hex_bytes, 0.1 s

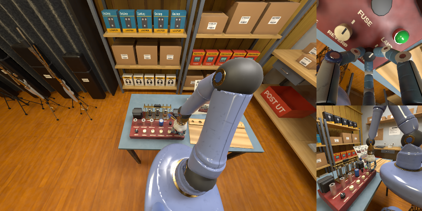R 141 717 319, 0 100 0, 96 0 27, 18, tips 0 -17 146, 14 9 145, -15 7 146. Base. Head 0 52. Camera 794, 0 79 61, 100 0 0

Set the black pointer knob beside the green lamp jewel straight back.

8038007F3800800800FAA8007BA82485581E8327B9839834800800800800800
